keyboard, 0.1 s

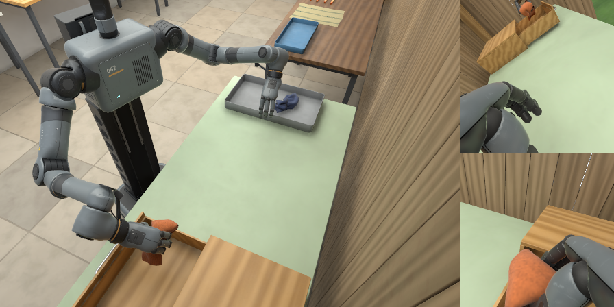R -202 827 405, 21 89 39, 91 -3 -41, 19, tips 16 24 123, 25 60 125, 6 59 125, -13 54 121. L 158 845 1023, -1 100 0, 25 0 97, 70, tips 16 -3 123, 27 -89 125, 6 -90 124, -16 -90 121. Base. Camera 988, 0 75 66, 100 0 0

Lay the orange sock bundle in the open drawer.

R> a3 f15 s7 x3
